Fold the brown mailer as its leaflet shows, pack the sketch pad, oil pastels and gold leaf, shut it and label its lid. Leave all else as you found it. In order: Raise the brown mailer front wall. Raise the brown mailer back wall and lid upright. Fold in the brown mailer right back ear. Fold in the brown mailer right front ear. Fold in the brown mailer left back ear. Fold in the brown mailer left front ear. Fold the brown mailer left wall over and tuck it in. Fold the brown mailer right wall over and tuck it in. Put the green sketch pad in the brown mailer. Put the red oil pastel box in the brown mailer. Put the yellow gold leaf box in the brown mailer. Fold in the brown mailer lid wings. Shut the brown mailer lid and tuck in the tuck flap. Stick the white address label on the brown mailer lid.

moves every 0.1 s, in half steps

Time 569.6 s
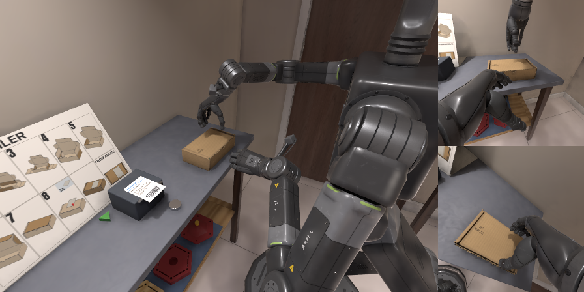C534 R497607451514599492415517549075t515502624i521591625m504592625r488592622l472593608e574566491 L531627417507573568588527462095t515514622i521404626m504404626r488405621l472403606e540620300

R466488527 L455490444502486533500t500489503i500511500m500511500r500512500l500501501
R467490529504500505500 L457490444503486532500t500490502i500511500m500512500r500512500l500506502
R467490529502500506500 L456488446503486532500t500491501i500511500m500512500r500512500l500510503e517478445
R464492529502500506500 L456488446502486533500t500490500i500511500m500512500r500512500l500512502
R463492531502500506500 L453490442502486533500t500489500i500511500m500511500r500505500l500509500
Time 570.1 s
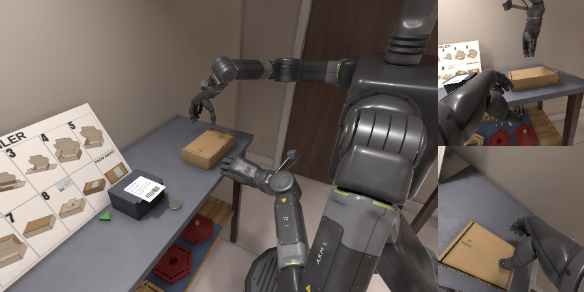C534 R488606457511599494414512549075t515502624i521591625m504592625r488592622l472593608e572564490 L519624404480570569581551472059t515497625i521423626m504424626r488425621l473418611e544614286

R463494531504500505500 L453490442502486533500t500490500i500505500m500505500r500505500
R463492531504500505500 L451492442503486532500t500490500i500504500m500503500l499506499e513470453
R465490530504500505500 L453492445503486532500t500489500l499502499
R472490526504500505500 L452492448503486532500t500489500l500503500
R480492520 L455492451502486533500t500492499i500505499m500503499
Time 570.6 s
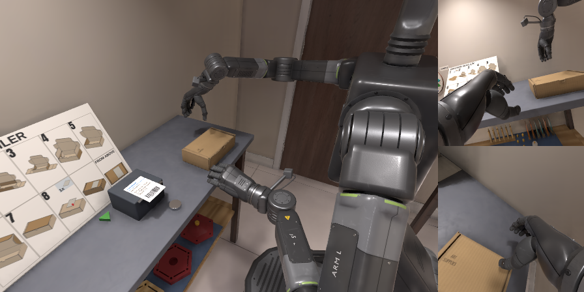C534 R480604464507600496414508550075t515502624i521591625m504592625r488592622l472593608e570563488 L507622390456560567568571482037t515480625i521429626m504428625r488428621l473425609e547608275

R490496510 L457496457502486533500t500498500i501500500m499500500l500502500e506484481
L459498461502486533500t500498500i500499500
L460498462502486533500t500499500m500499500
L460498462502484533500i500499500
L460500462503484532500
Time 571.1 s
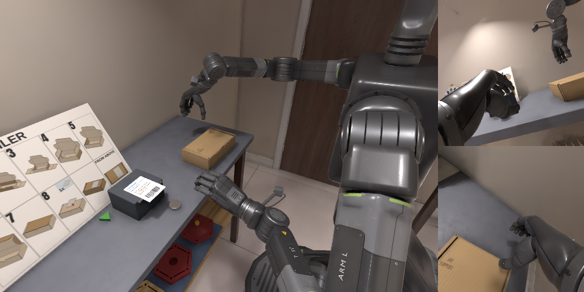C534 R479604465507600497414508550075t515502624i521591625m504592625r488592622l472593608e569563487 L496621380434544561548587489034t515478624i521429625m504429625r488428621l472426609e548605272

L461502464503486532500
L461504464502486533500
L461502464502486533500
L461502464501486532500
L463500463501486532500
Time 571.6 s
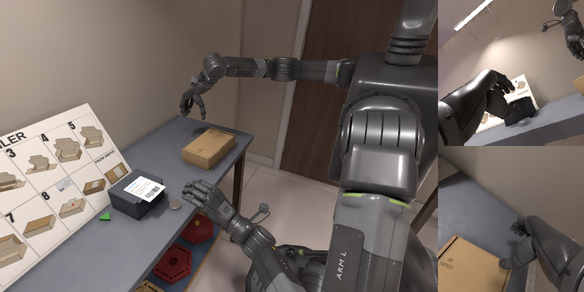C534 R479604465507600497414508550075t515502624i521591625m504592625r488592622l472593608e569563487 L486621371419523553524597495034t515478624i521429625m504429625r488428621l472426609e548605273

L461500464502486533500
L458500466502486530500
L449500478502490523500
L443500489502494513500
L446498500
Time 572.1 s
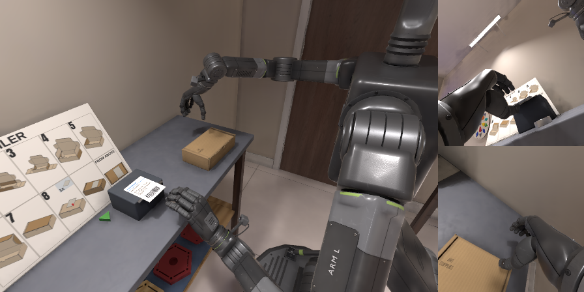C534 R479604465507600497414508550075t515502624i521591625m504592625r488592622l472593608e569563487 L474621365412506547505600498034t515478624i521429625m504429625r488428621l472426609e544608277

L458498503
L476498505
hold
hold
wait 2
L503498500498500501500
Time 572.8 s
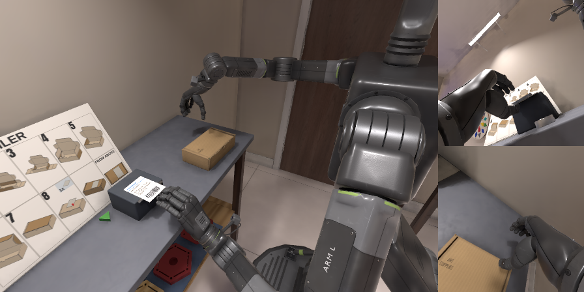C534 R479604465507600497414508550075t515502624i521591625m504592625r488592622l472593608e569563487 L470621366412506547506600498034t515478624i521429625m504429625r488428621l472426609e542608279

R502498503
L504498502
hold
R503498500
L503496500
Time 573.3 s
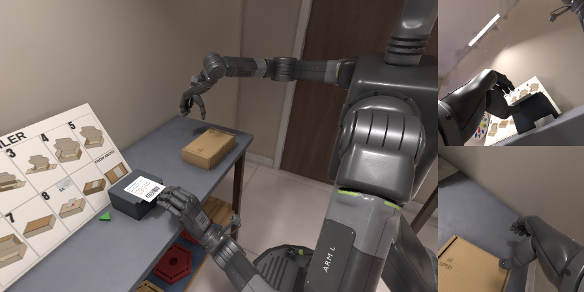C534 R479604465507600496414508550075t515502624i521591625m504592625r488592622l472593608e569563488 L470621366412506547505600497034t515478624i521429625m504429625r488428621l472426609e542608279

hold
L498496501
L492498506
L481498511
L475498516501500502500
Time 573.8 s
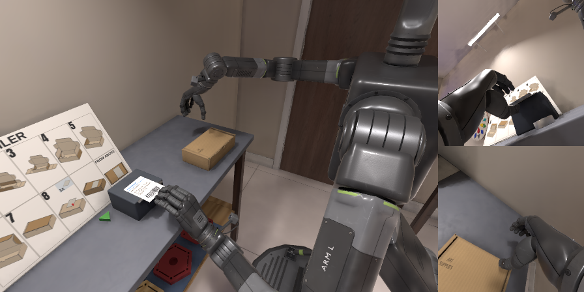C534 R479604465507600497414508550075t515502624i521591625m504592625r488592622l472593608e569563488 L468621367412506547505600497034t515478624i521429625m504429625r488428621l472426609e541609280

L470496520
L470496520
L473496517
L478496511
L486496508
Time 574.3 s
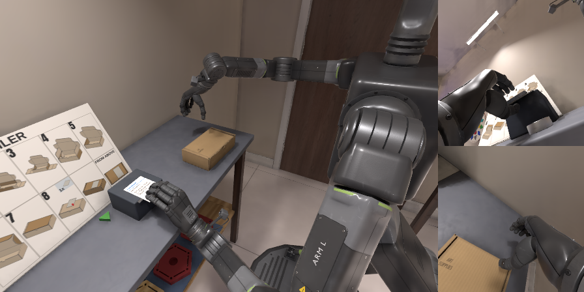C534 R479604465507600497414508550075t515502624i521591625m504592625r488592622l472593608e569563488 L461620371412505547505600498034t515478624i521429625m504429625r488428621l472426609e538611285

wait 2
L503498500
hold
Lt500497500i500503500m500502500r500502500l500503500
Lt500495500i500505500m500505500r500505500l500505500
Li500505500l500505500
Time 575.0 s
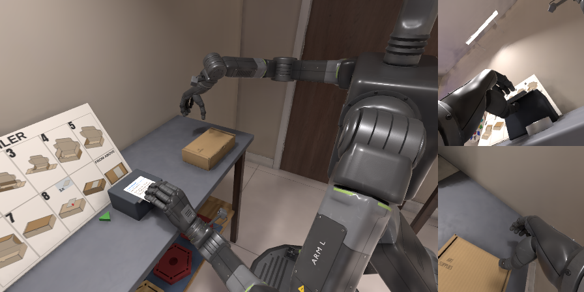C534 R479604465507600497414508550075t515502624i521591625m504592625r488592622l472593608e569563488 L460620371412505547505600498027t515474624i521432625m504432625r488432621l473430609e537611285

Lt500496500i500505500m500505500r500505500l500505500
Lt500496500i500505500m500505500r500505500l500505500
Lt500496500i500505500m500505500r500505500l500505500
Lt500496500i500505500m500505500r500505500l500505500
Lt499496500i500505500m500505500r500505500l500505500
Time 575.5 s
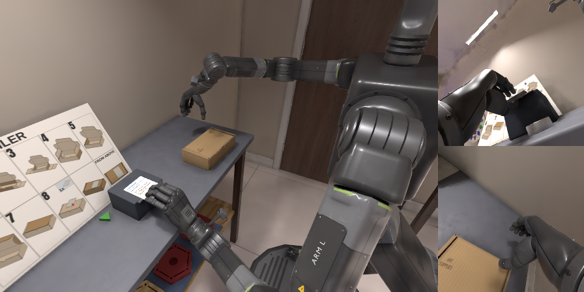C534 R479604465507600497414508550075t515502624i521591625m504592625r488592622l472593608e569563488 L460620371412505547505600498013t516468624i521440626m504440625r488439622l473438609e537611285

Lt499496500i500506500m500505500r500505500l500505500
Lt500496500i500506500m500505500r500505500l500505500
Lt500495500i500506500m500505500r500505500l500505500
Lt500495500i500505500m500505500r500505500l500505500
Lt500495500m500504500r500504500
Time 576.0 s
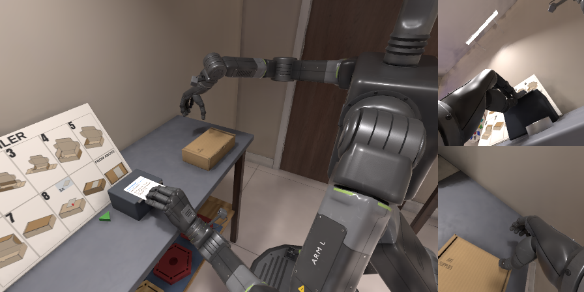C534 R479604465507600497414508550075t515502624i521591625m504592625r488592622l472593608e569563488 L460620371412505547505600498000t515462625i521448626m504448626r488447622l472446609e537611285

Lt500495500
Lt501495498i499505498m500501499r500505500l500505500
Lt501487495i499509497m500503498
Lt502480491i499512495m500505497r500503498
Lt502478490i499512495r501505498
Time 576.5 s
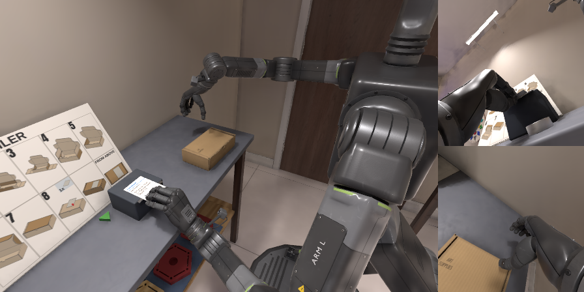C534 R479604465507600497414508550075t515502624i521591625m504592625r488592622l472593608e569563488 L460620371412505547505600498000t515461624i521450626m504449625r487450622l472451609e537611285

L503494500i499512495m501505498
L504490499t502479491r501504498
L508486497i498512495r501505498
L512482496m500506497r501503499
L516480498
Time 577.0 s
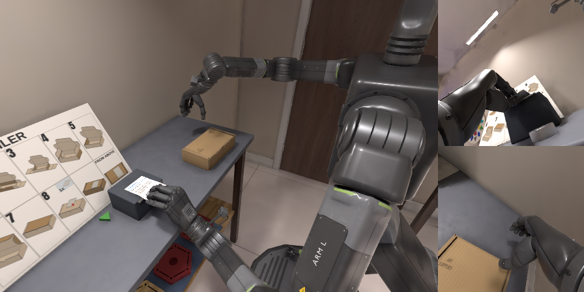C534 R479604465507600496414508550075t515502624i521591625m504592625r488592622l472593608e569563488 L461618370412505547505600498000t515460624i522450626m504449625r488454621l473451609e537610284

L516478498
L516478501
L517478503
L519480506
L519482509
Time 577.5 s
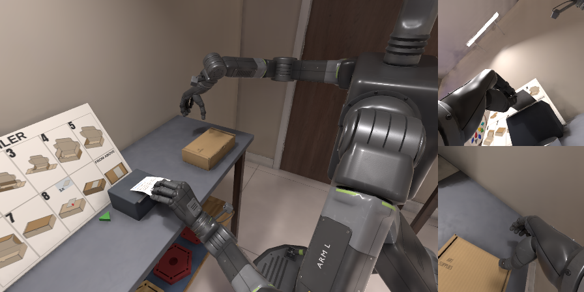C534 R479604465507600497414508550075t515502624i521591625m504592625r488592622l472593608e569563488 L465614371412505547505600498000t515460624i521450626m504449625r488454621l473451609e539609281

L518484511501500502500
L517486513
L515488514
L513492511
L507496507
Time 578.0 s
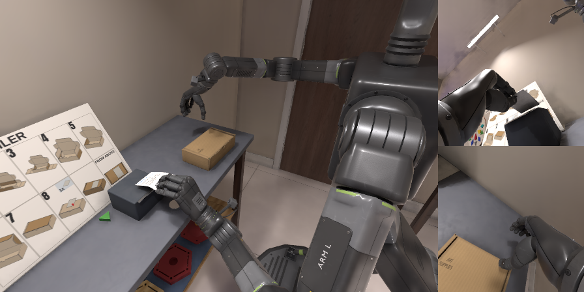C534 R479604465507600497414508550075t515502624i521591625m504592625r488592622l472593608e569563488 L468611374412505547504600498000t515460624i521450626m504449625r488454621l473451609e539610282

L505496504
hold
hold
hold
L507496510
L512494521499500498500
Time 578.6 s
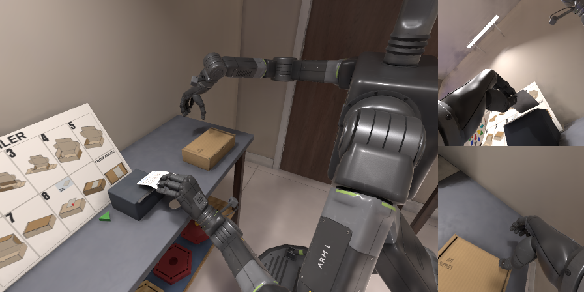C534 R479604465507600497414508550075t515502624i521591625m504592625r488592622l472593608e569563488 L468611374412505547504600498000t515460624i521450626m504449625r488454621l473451609e540610282

L521492536
L526490546498500497500
L529490553
L530488555498500497500
L531490557
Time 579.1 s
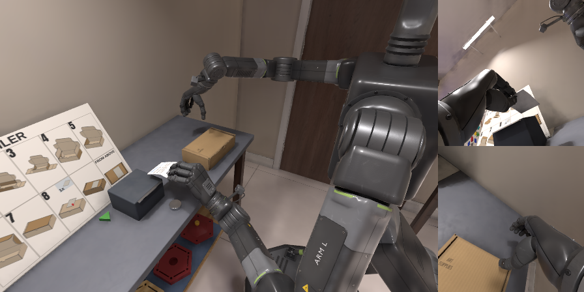C534 R479604465507600497414508550075t515502624i521591625m504592625r488592622l472593608e569563488 L474609386412508546507600497000t515460624i521450626m504449625r488454621l473451609e541615288

L530488555498500497500
L530490555498500497500
L529492553496502495500
L529496553496502495500
L528496552498502494500
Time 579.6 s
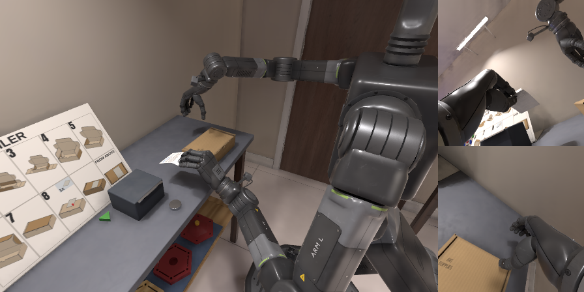C534 R479604465507600496414508550075t515502624i521591625m504592625r488592622l472593608e569563488 L480608399412512547510599494000t515459624i521450626m504449625r488454621l473451609e544621298

L529496553
L528496556496502495500
L527496554496502495500
L528496552496502495500
L529496550496500495500
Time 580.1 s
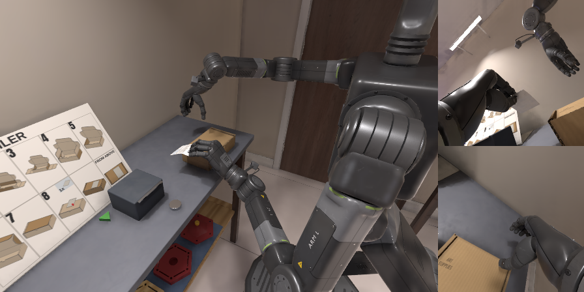C534 R479604465507600496414508550075t515502624i521591625m504592625r488592622l472593608e569563488 L487608412413516547514599492000t515459624i521450626m504449625r488454621l473451609e548626308

L528496552496502495500
L528496552498502494500
L528496552498502494500
L529496550498500494500
L528496552496502495500
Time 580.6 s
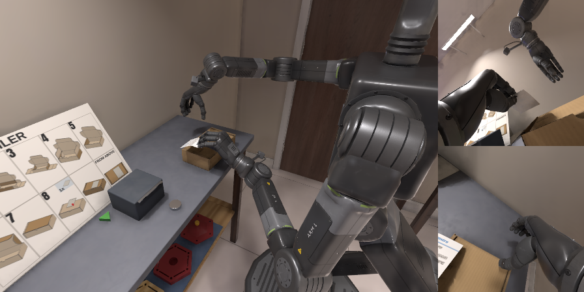C534 R479604466507600496414508550075t515502624i521591625m504592625r488592622l472593608e569563488 L493608424414521547519598490000t515459624i521450626m504449625r488454621l473451609e552629320

L526498553496502495500
L524498554495502494500
L524500554496502491500
L524500554495502489500
L524500554495502489500
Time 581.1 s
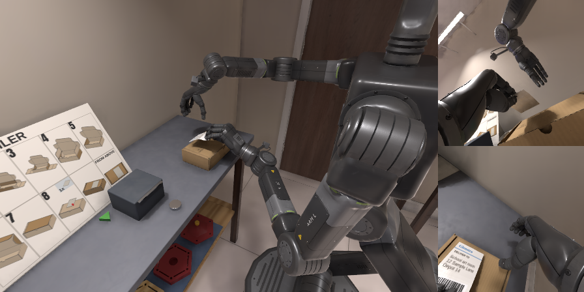C534 R479604466507600496414508550075t515502624i521591625m504592625r488592622l472593608e569563488 L498608437417529547525596486000t515459624i521450626m504449625r488454621l473451609e556630332

L524500554495502489500
L526500553496502491500
L525500548495502494500e506494545
L521500539496502495500t502480492i498513495m501507496e493492535
L517500527
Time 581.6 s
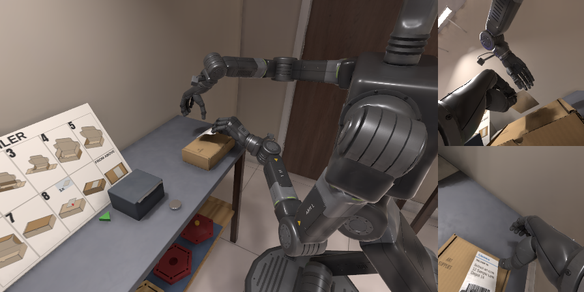C534 R479604466507600496414508550075t515502624i521591625m504592625r488592622l472593608e569563488 L504609449419536547531593482000t515460624i520450625m504449625r488454621l473451609e559629343

L511500515e492496513
L505498504499500498500
hold
hold
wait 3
L499500496
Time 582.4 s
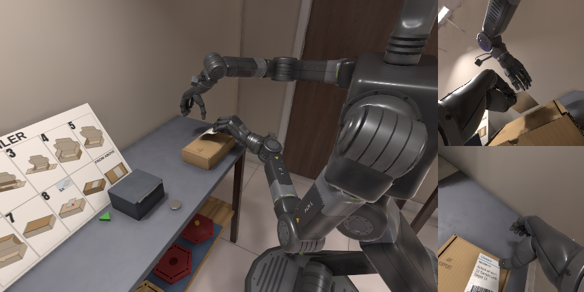C534 R479604466507600496414508550075t515502624i521591625m504592625r488592622l472593608e569563487 L504609451420537547532593481000t514460624i520450625m504449625r488454621l473451609e558629345

hold
hold
hold
L500502497504502499500e489500495
L502506499506504498500e481498494
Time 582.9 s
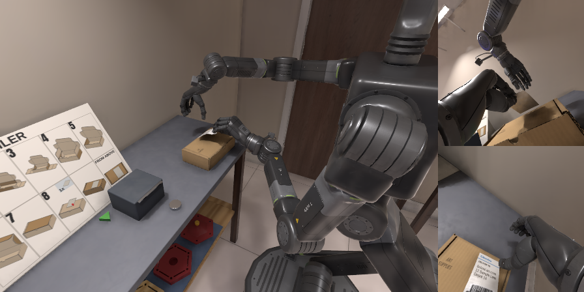C534 R479604466507600496414508550075t515502624i521591625m504592625r488592622l472593608e569563487 L504610450420536548532593483000t514460624i520450625m504449625r488454621l473451609e558629344

hold
L500500497
L502500496502500499500e492500499
L502502496
L503504498e487498499
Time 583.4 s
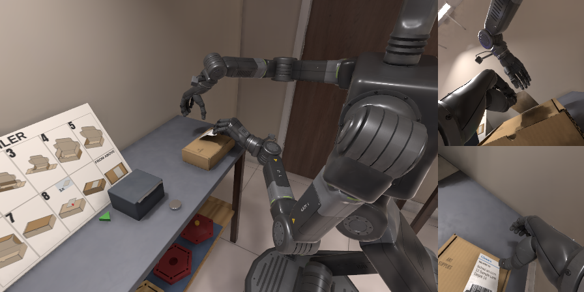C534 R479604466507600496414508550075t515502624i521591625m504592625r488592622l472593608e569563488 L504611450421536550533593484000t514460624i520450625m504449625r488454621l473451609e555628343

L503506498499500498500
L505508496
L506508495499500498500
L506508495499500498500
L506508495498500497500
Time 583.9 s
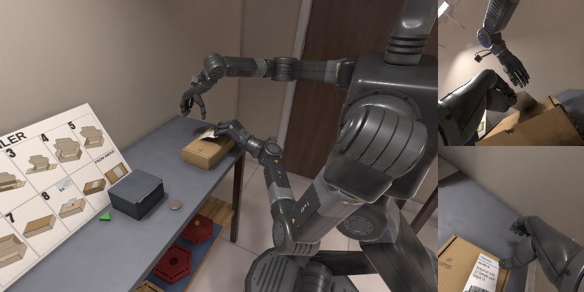C534 R479604466507600496414508550075t515502624i521591625m504592625r488592622l472593608e569563488 L506614450422538549534593483000t514460624i520450625m504449625r488454621l473451609e554628343

L505510496496500495500
L505508496496500495500
L505508496498500494500
L504506495498500494500i500511496m500506497
L504506495498500494500
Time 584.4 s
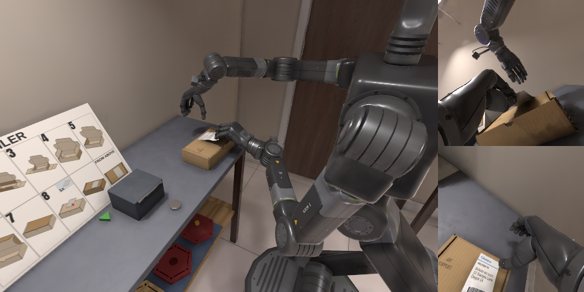C534 R479604466507600496414508550075t515502624i521591625m504592625r488592622l472593608e569563488 L506616449423543548538590481000t514460624i520450625m504449625r488454621l473451609e556629342

L504506495496500495500
L505506496496500495500
hold
L502500496499500498500
L500498497
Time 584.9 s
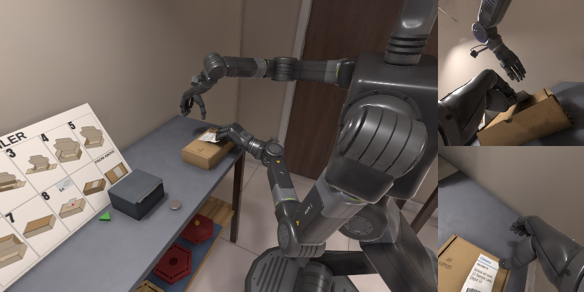C534 R479604466507600496414508550075t515502624i521591625m504592625r488592622l472593608e569563487 L507618449425546547541589479000t514460624i520450625m504449625r488454621l473451609e558629342

hold
hold
hold
R503506498 L499498498
R505516496 L497498500
R506530495
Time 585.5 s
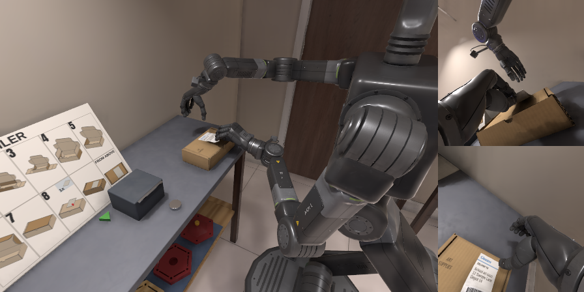C534 R480605466507600496414508550075t515502624i521591625m504592625r488592622l472593608e570564488 L507618449425546547541589479000t514460624i520450625m504449625r488454621l473451609e557629342

R508536494501502502500e508514504
R508542494 L500498497
R508542494
R508542497
R506540498
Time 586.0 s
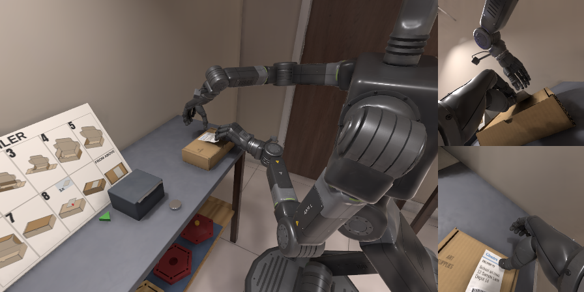C534 R481614465506600497414507550075t515502624i521591625m504592625r488592622l472593608e571568488 L506618449425546547541589479000t514460624i520450625m504449625r488454621l473451609e557629342

R506534498
R505526496
R502516496
R502514496
R500512497
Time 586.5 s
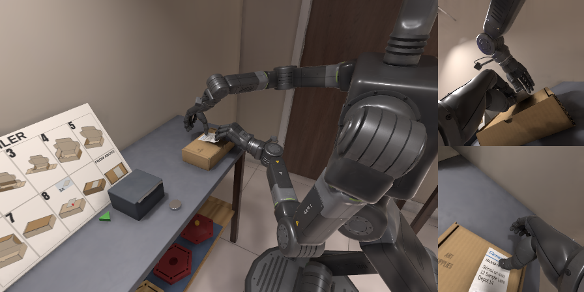C534 R482622465506600497414507550075t515502624i521591625m504592625r488592622l472593608e572571488 L506618449425546547541589479000t514460624i520450625m504449625r488454621l473451609e557629342

R500510497
R500506497
R500502497
R502502499500500500500
hold
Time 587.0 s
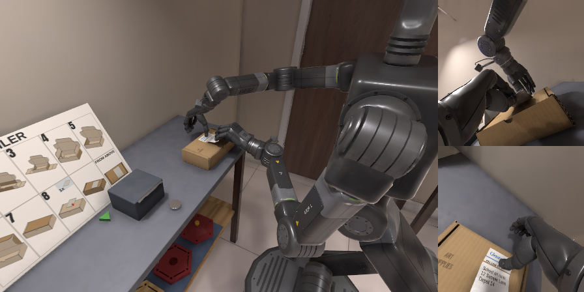C534 R482623465506600496414507550075t515501624i521591625m504592625r488592622l472593608e572572487 L506618449425546547541589479000t514460624i520450625m504449625r488454621l473451609e557629342

hold
R503496498t500501501
R505490496
R510484493t500501500
R511482492
R510486493
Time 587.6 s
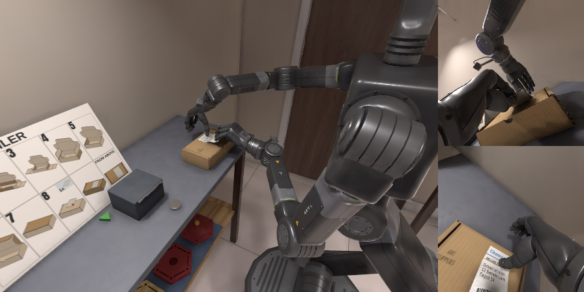C534 R483621464506600496414507551073t515503625i521591625m504592625r488592622l472593608e573572488 L506618449425546547541589479000t514460624i520450625m504449625r488454621l473451609e557629342

Rt500499500
hold
hold
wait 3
R498496494
hold
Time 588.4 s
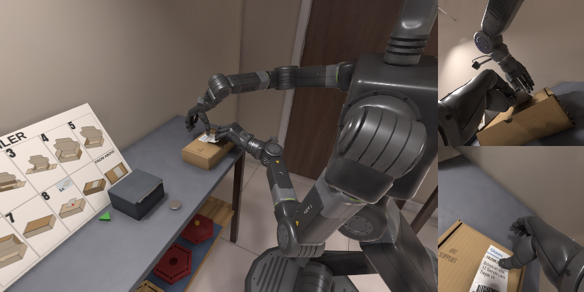C534 R484621463506600496414507550074t515502624i521591625m504592625r488592622l472593608e573571488 L506618449425546547541589479000t514460624i520450625m504449625r488454621l473451609e557629342

hold
hold
R502504499 Lt502484494i500508497m501505497
R500510500 Lt501495498i500503499m500502499
R499514498 Lt500501500i500499500m500499500r500499500l500499500
R497512500 Lt500502500m500499500r500498500l500498500
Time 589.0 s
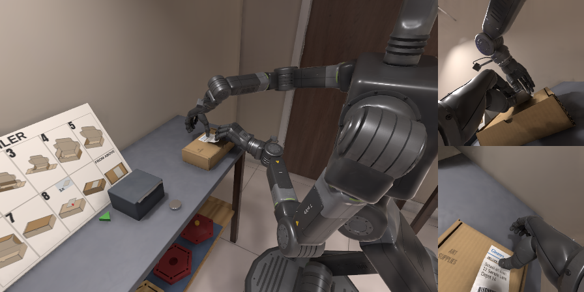C534 R483623463506600496414507550074t515502624i521591625m504592625r488592622l472593608e573572488 L506618449425546547541589479000t514461624i520449626m504448625r488454621l473451609e557629342

R499508498 Lt500502500i499498500m500498500r500497500l500497500
R502506499 Lt500502500i499498500m500497500r500497500l500497500
Rt500501500 L505496496t500506500i500493500m500493500r500493500l499493500
L508496494t500508500i501490500m500493500r500492500l499489500
L513494491t501508500i501493500r500491500l500491500
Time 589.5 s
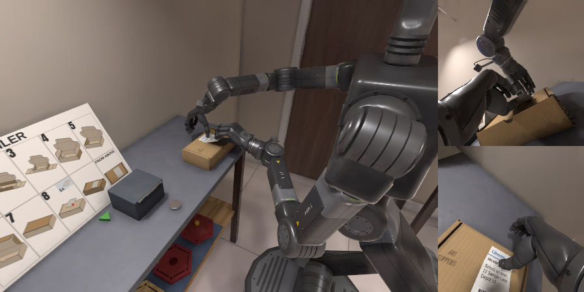C534 R483623463506600496414507550076t515501624i521591625m504592625r488592622l472593608e573573488 L507618449425546547541589479011t514468624i520442625m504441625r488446621l472442609e558629342

R502502499 L516494488t501505500r499493501l500494500
Rt501503500 L521494488r499495501
Rt501505500 L521494488t501500500l500499500
L518496487
Rt501506501 L518494487t501498499
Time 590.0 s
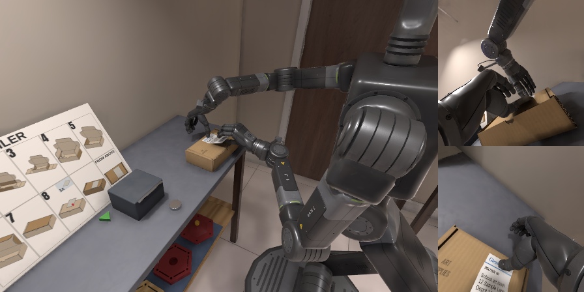C534 R483623463507600496414508550077t515500624i521591625m504592625r488592622l472593608e573573488 L511617447425546547541589479019t515473625i521439626m504440625r488439622l472437609e560630340

Rt501506501 L519494486t501497499
Rt501507501 L519494486t500497499
L519496486t500496500
Rt501509501 L519496486
L516496488t500496500
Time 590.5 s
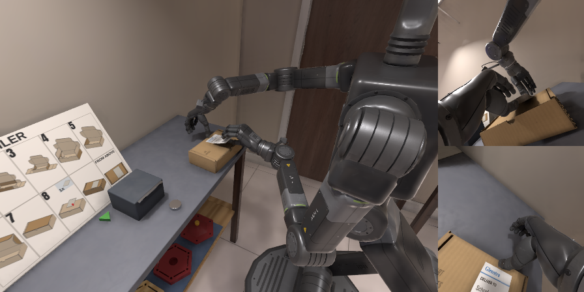C534 R483623463507600496414508550076t515501624i521591625m504592625r488592622l472593608e573573487 L515616444425546548540589479015t516469624i521439626m504440625r488439622l472437609e562631337

Rt500508501 L511496492
Rt500508501
hold
Lt499500500
Lt499501500
